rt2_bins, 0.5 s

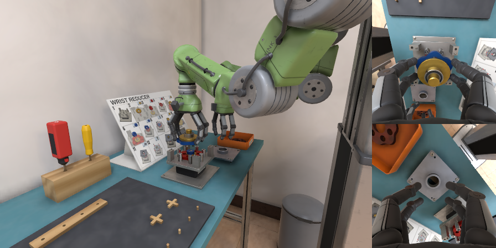R 312 -191 94, 0 1 -100, -70 72 1, 48, tips 19 -32 147, 18 32 147, -18 31 146, -18 -31 146. L 362 22 135, 0 1 -100, 100 0 0, 66, tips 18 42 146, 18 -41 146, -18 -42 147, -18 43 146. Base. Camera 47 582 350, 48 -84 -25, -87 -50 -2

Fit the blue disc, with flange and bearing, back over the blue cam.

0 127 126 106 128 128 128 157 128 128 128 128 128 128 128 128 128 128 128 128 127 122 106 128 128 128 151 128 128 128 128 128 128 128 128 128 128 128 128 128 128 128
